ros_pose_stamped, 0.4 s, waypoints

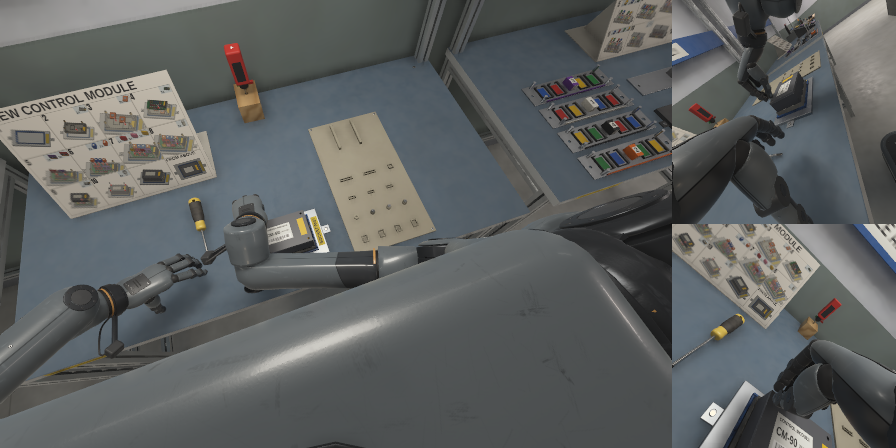R 461 70 956, 10 -5 -99, 99 -2 10, 0, tips 17 38 124, 24 53 125, 6 54 125, -13 41 60. L 372 280 921, 7 -12 -99, -47 87 -14, 96, tips 17 16 120, 29 -109 121, 6 -110 123, -18 -110 119. Base. Head -20 66. Camera 106 -21 1638, 38 -14 -91, -35 -94 0
right_pose: {position: {x: 0.4615, y: 0.0698, z: 0.9558}, orientation: {x: 0.714, y: 0.698, z: 0.018, w: 0.051}}
right_gripper: {position: 0.0000}
right_thumb: {thumb_x: 0.0169, thumb_y: 0.0383, thumb_z: 0.1237}
right_index: {index_x: 0.0240, index_y: 0.0534, index_z: 0.1247}
right_middle: {middle_x: 0.0056, middle_y: 0.0543, middle_z: 0.1248}
right_ring: {ring_x: -0.0133, ring_y: 0.0411, ring_z: 0.0596}
left_pose: {position: {x: 0.3720, y: 0.2795, z: 0.9208}, orientation: {x: -0.245, y: 0.967, z: -0.067, w: 0.019}}
left_gripper: {position: 0.0960}
left_thumb: {thumb_x: 0.0175, thumb_y: 0.0158, thumb_z: 0.1203}
left_index: {index_x: 0.0294, index_y: -0.1090, index_z: 0.1213}
left_middle: {middle_x: 0.0056, middle_y: -0.1104, middle_z: 0.1232}
left_ring: {ring_x: -0.0183, ring_y: -0.1097, ring_z: 0.1193}
base: {forward: 0.0000, left: 0.0000, turn_left: 0.000}
head: {pan: -0.353, tilt: 1.155}

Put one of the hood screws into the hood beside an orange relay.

right_pose: {position: {x: 0.4604, y: 0.0704, z: 0.9541}, orientation: {x: 0.714, y: 0.698, z: 0.019, w: 0.050}}
right_gripper: {position: 0.0003}
right_thumb: {thumb_x: 0.0170, thumb_y: 0.0426, thumb_z: 0.1225}
right_index: {index_x: 0.0242, index_y: 0.0509, index_z: 0.1239}
right_middle: {middle_x: 0.0056, middle_y: 0.0512, middle_z: 0.1237}
right_ring: {ring_x: -0.0132, ring_y: 0.0407, ring_z: 0.0603}
left_pose: {position: {x: 0.3720, y: 0.2797, z: 0.9207}, orientation: {x: -0.245, y: 0.967, z: -0.067, w: 0.019}}
left_thumb: {thumb_x: 0.0175, thumb_y: 0.0154, thumb_z: 0.1203}
left_index: {index_x: 0.0290, index_y: -0.1091, index_z: 0.1213}
left_middle: {middle_x: 0.0056, middle_y: -0.1106, middle_z: 0.1232}
left_ring: {ring_x: -0.0185, ring_y: -0.1097, ring_z: 0.1192}
head: {pan: -0.352, tilt: 1.155}
